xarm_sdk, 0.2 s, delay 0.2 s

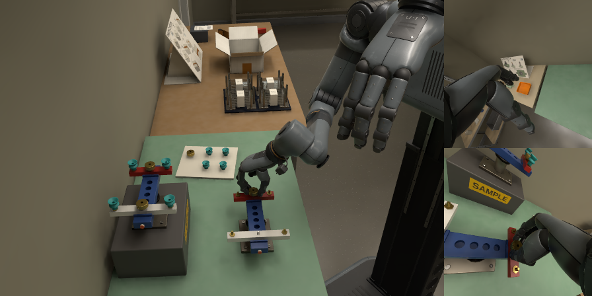R 482 -191 111, 0 1 -100, 56 -83 -1, 21, tips 17 28 124, 25 65 125, 6 65 124, -14 42 56. L 573 217 589, 0 0 -100, -95 -31 0, 96, tips 17 13 122, 29 -106 123, 6 -107 125, -18 -107 121. Base. Camera 982 519 875, -40 -71 -58, -85 52 -4
right.set_servo_cartesian([481.9, -190.7, 111.2, -179.3, -0.4, 34.1])
right.set_gripper_position(185)
right.move_thumb(16.6, 27.7, 123.6)
right.move_index(25.1, 64.8, 124.8)
right.move_middle(5.6, 65.4, 123.9)
right.move_ring(-13.5, 42.5, 56.1)
left.set_servo_cartesian([573.4, 217.3, 588.6, -179.8, 0.2, -72.0])
left.set_gripper_position(850)
left.move_thumb(16.9, 12.6, 122.0)
left.move_index(29.1, -106.0, 123.5)
left.move_middle(5.6, -106.9, 124.6)
left.move_ring(-18.0, -107.0, 121.0)
base.move(0.0, 0.0, 0.0)

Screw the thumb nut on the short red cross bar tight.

right.set_servo_cartesian([482.0, -190.2, 112.7, -179.8, -0.8, 56.6])
right.set_gripper_position(243)
right.move_thumb(16.8, 23.5, 123.7)
right.move_index(25.2, 67.5, 125.0)
right.move_middle(5.6, 68.7, 124.1)
right.move_ring(-13.4, 42.5, 56.0)
left.set_servo_cartesian([572.9, 217.4, 588.8, -179.8, 0.2, -71.9])
